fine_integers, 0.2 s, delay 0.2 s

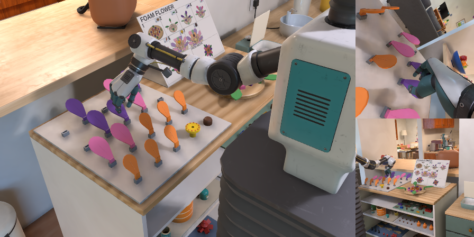R 642 -46 79, 27 0 -96, 0 100 0, 15, tips 15 26 124, 15 69 125, 7 43 74, -10 40 66, -21 39 59. Base. Camera -156 610 774, 52 -61 -59, -77 -64 -2
64209,-4634,7920,-61,28719,-22,1530,1506,2561,12402,1489,6853,12520,655,4328,7426,-976,3999,6604,-2146,3932,5934,0,0,0

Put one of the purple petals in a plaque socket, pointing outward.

64185,-4676,6938,-12,28619,-33,1502,1511,2524,12398,1462,6839,12512,649,4341,7451,-978,4003,6618,-2100,3911,5938,-4,-9,0
